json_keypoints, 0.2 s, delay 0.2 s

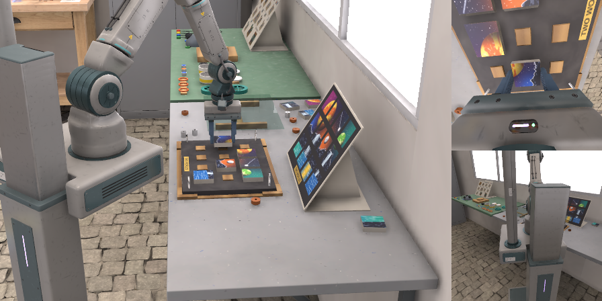R 485 -90 51, 0 0 -100, -65 76 0, 55. Base. Camera -943 -1161 822, 73 54 -41, 60 -80 0
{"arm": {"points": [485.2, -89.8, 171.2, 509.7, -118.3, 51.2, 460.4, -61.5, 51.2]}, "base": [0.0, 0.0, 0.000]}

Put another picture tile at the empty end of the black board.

{"arm": {"points": [484.4, -89.2, 154.3, 506.2, -114.6, 34.3, 462.3, -63.9, 34.3]}, "base": [0.1, 0.0, 0.001]}
